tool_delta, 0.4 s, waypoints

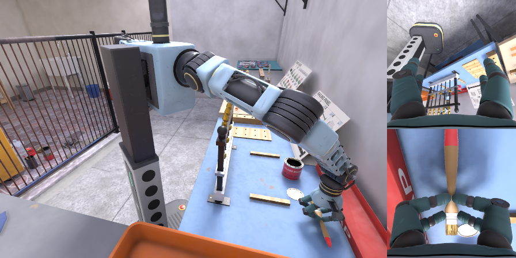R 421 599 434, 1 100 0, -97 1 25, 1, tips 19 -8 107, 19 9 107, -19 17 108, -19 -17 108. L -115 314 1281, 21 93 -31, 82 0 57, 112, tips 18 66 131, 19 -66 131, -19 -66 131, -19 66 131. Base. Camera 618, -1 47 88, 100 3 0

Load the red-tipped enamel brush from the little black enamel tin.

R500500486500500500499t500509493i500486488m500483487r500518486 L500500500t500500500i500500500m500500500r500500500 B500500500
